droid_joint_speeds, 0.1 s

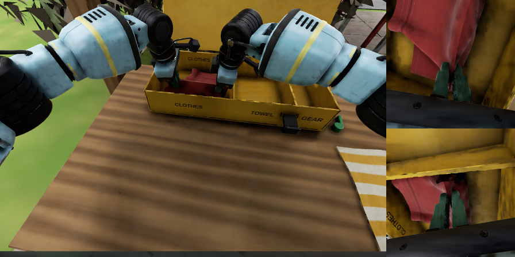R joints 118 19 -85 71 -104 78 -30, 672 -85 78, 29 10 -95, -95 14 -28, 6. L joints 119 12 -85 59 82 -75 -53, 693 57 79, 26 -18 -95, -95 13 -28, 8. Torso joints 347. Base. Head 0 52. Camera 209 0 441, 62 0 -79, 0 -100 0

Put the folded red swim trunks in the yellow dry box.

[-0.08, -0.04, 0.03, -0.08, 0.22, 0.15, -0.06, 0.95, -0.08, -0.04, 0.02, -0.09, 0.15, -0.22, -0.05, 0.94, 0.000, 0.000, 0.000, 0.00, 0.00, 0.00]
